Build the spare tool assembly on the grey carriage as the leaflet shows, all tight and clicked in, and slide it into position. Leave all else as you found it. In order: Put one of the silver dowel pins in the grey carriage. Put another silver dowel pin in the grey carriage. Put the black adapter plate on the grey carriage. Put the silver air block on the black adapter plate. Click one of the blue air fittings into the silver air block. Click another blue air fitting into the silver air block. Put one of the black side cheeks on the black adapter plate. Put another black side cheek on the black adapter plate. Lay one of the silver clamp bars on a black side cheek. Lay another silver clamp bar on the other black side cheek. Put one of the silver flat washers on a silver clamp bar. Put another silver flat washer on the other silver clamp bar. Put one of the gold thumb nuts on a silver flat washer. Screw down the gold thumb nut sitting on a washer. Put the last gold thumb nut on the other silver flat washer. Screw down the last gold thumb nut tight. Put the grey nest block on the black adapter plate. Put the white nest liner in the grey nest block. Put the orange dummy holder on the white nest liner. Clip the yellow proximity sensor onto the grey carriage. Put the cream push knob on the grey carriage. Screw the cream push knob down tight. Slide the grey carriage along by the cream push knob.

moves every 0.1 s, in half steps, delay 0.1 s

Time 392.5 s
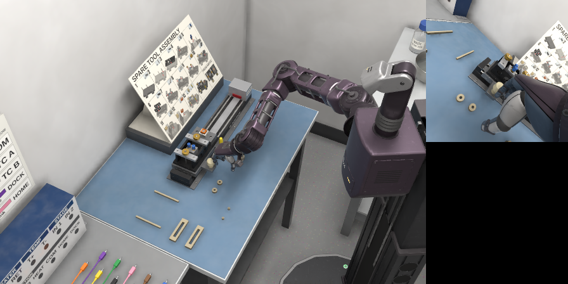C549 R504864536500600500412500547035t512503604i513565605m505536562r492534555l482533550e559801580

R482502492i501514500
R480502497i500516499
R481500501i499516498
R483500506i499517498e493492498
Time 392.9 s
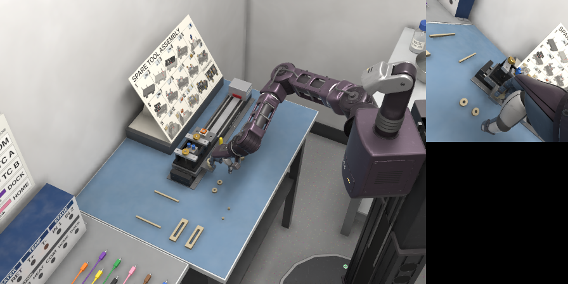C549 R501864534500600500411500547037t512503604i515570606m505536562r492534555l482533550e558802579

R485500512i499514498
R491498516
R498498516i498504498
R503498514i498494500
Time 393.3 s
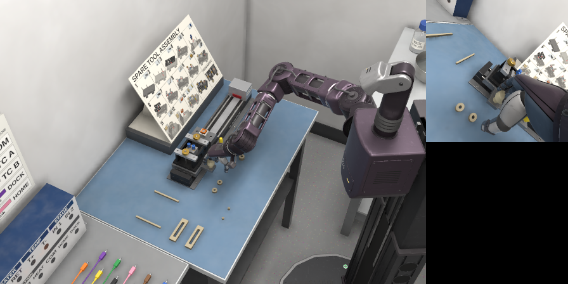C549 R499864538500600500412500547045t512503604i514585604m505536562r492534555l482533550e558801580

R507500512i498491501
R511500511
R513500510i499492501
R516500507i499491501
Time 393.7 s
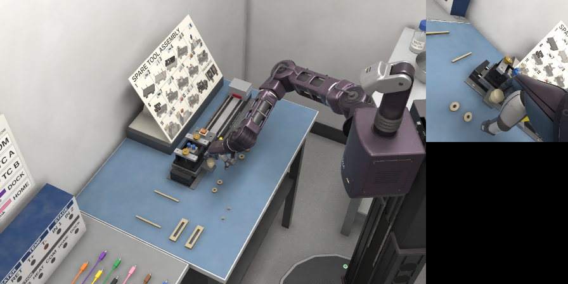C549 R499864540500600500412500547043t512503604i513582604m505536562r492534555l482533550e560800581

R519500504i499490501
R520500501i499489502
R519500499i500488502
R517498494i501488502
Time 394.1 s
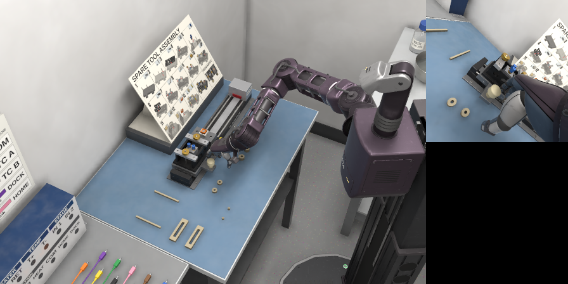C549 R502864541500600500412500547042t512503604i511579605m505536562r492534555l482533550e562800583

R515500488i502489501
R512500482i503491500
R507500478i503495500
R500500477
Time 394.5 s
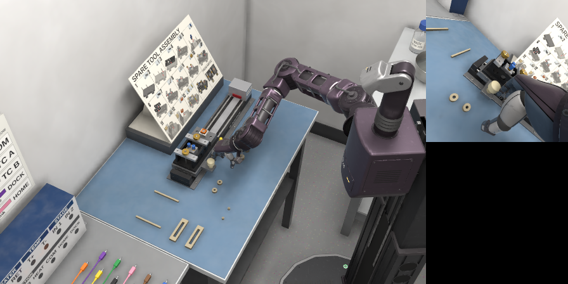C549 R505864540500600500412500548036t512503604i512568605m505536562r492534555l482533550e561800583

R493500477i502501500
R488500481i502504500
R485500484i502507500
R483502489i502510500
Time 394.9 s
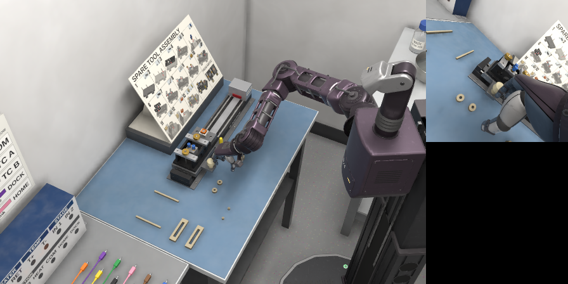C549 R504864537500600500412500547034t512503604i513564605m505536562r492534555l482533550e559801580

R482502492i501513500
R483502496i501515500
R483502500i500517499
R483500506i499516498
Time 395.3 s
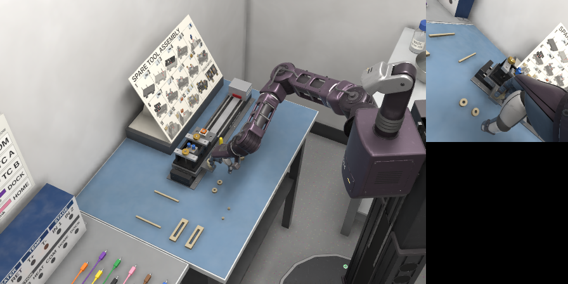C549 R501864534500600500412500547036t512503604i515569606m505536562r492534555l482533550e558802579

R485500512i499514498
R491498514i498511498
R497498514
R503498514i497497500
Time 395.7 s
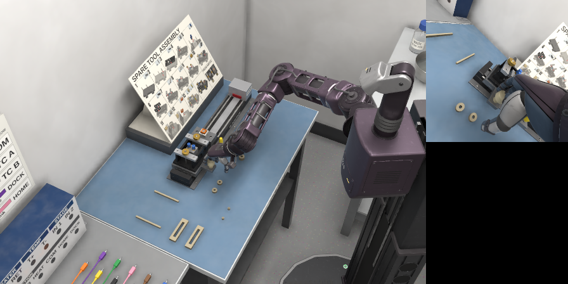C549 R499865537500600500412500547045t512503604i514585604m505536562r492534555l482533550e558801579

R507498512i498492501
R511498511i499491501
R513500510i499492501
R516500507i499491501
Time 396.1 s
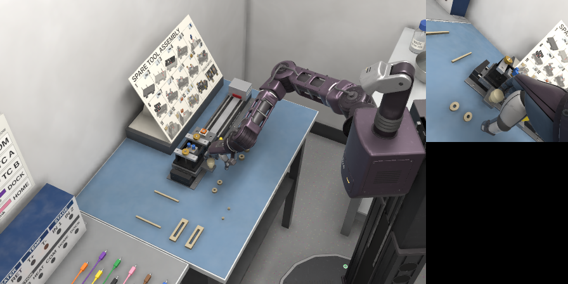C549 R499864540500600500412500547043t512503604i513582604m505536562r492534555l482533550e560800581

R519500504i499490501
R520498501i499489501
R518500497i500488501e505490507
R519500493i501488501e503496503
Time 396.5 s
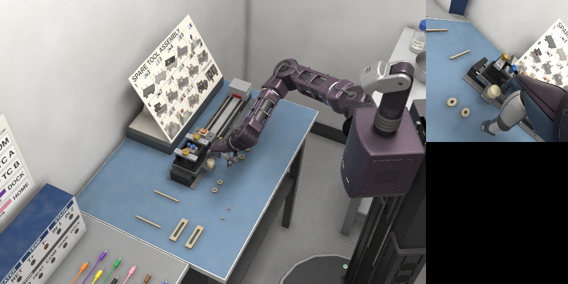C549 R502864541500600500412500547042t512503604i511579605m505536562r492534555l482533550e562800583

R516500487i502490501e500498500
R512500482
R505498479i502495501
R500500478i503498501
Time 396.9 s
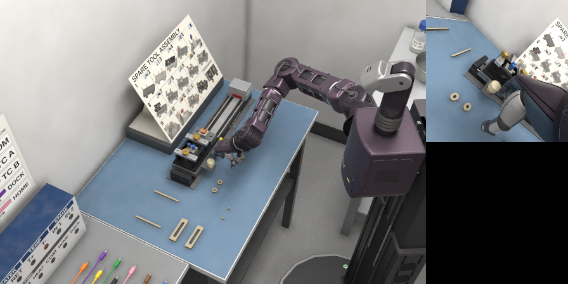C549 R505864540500600500412500548037t512503604i511570605m505536562r492534555l482533550e561800582

R494500479i503501500
R488500481i503504500
R485500482i502507500
R489500476i501511500e482500486
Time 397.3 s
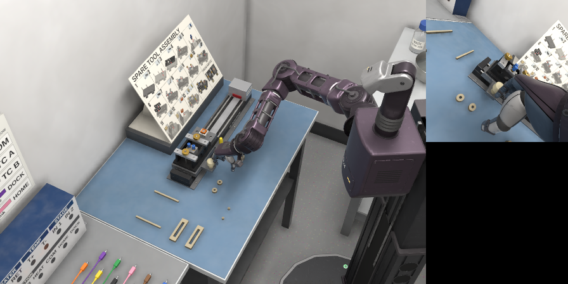C549 R504864537500600500412500547034t512503604i513564606m505536562r492534555l482533550e559801580

R496502472i501513500e477492485
R498502479i500512499
Ri499505499
R503498497i498500500
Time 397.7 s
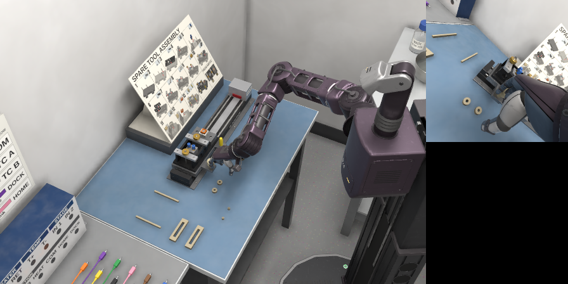C549 R503865532500600500412500547041t512503604i514578605m505536562r492534555l482533550e556800578

Ri498497500
hold
R501488497t500510500i500488500e496486501
R501470497t500505500i500496500l500500499e489462504
